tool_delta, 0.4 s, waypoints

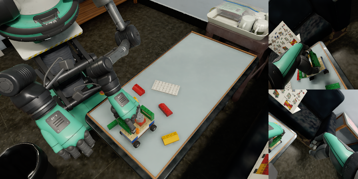R -168 439 200, 0 100 0, 77 0 -64, 9, tips 15 35 124, 23 59 126, 6 59 125, -10 40 66, -21 39 60. L -78 562 323, -3 100 -2, -71 0 70, 38, tips 15 -11 124, 15 -83 125, 6 -45 62, -10 -42 56, -22 -41 51. Camera 699, -6 76 65, 100 8 0

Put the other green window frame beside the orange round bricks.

R500500500500500500501t500500500i500500500m500500500r500500499l499500500 L497505532500499503485t501478497i502522497m500500500r500500500l500500500
